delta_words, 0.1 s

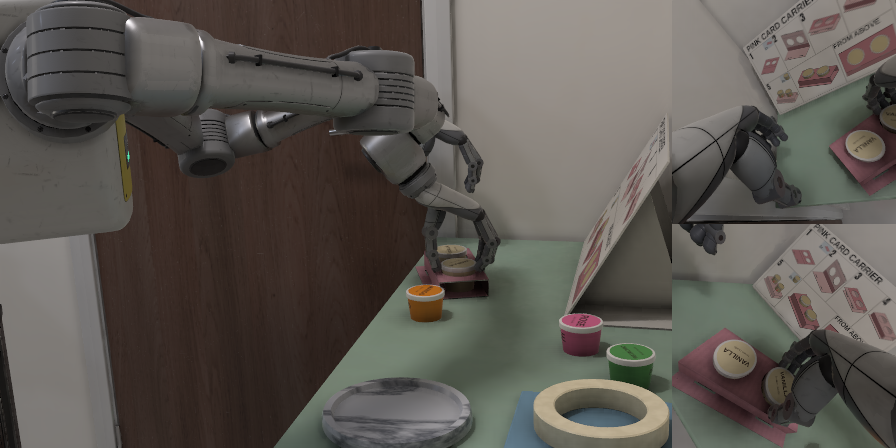R 176 487 1527, 0 100 0, 100 0 4, 56, tips 13 14 134, 25 85 135, 6 86 135, -11 79 131. L 178 402 1725, 0 100 0, -100 0 0, 73, tips 11 -6 134, 25 -95 136, 7 -96 136, -11 -96 132. Base. Camera 1334, -2 26 97, 100 6 0

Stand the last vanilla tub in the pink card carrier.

R right 0 open 9t499495500i500507500m500507500r500509500 L right 0 open 1t500500500i500499500m500500500r500500500
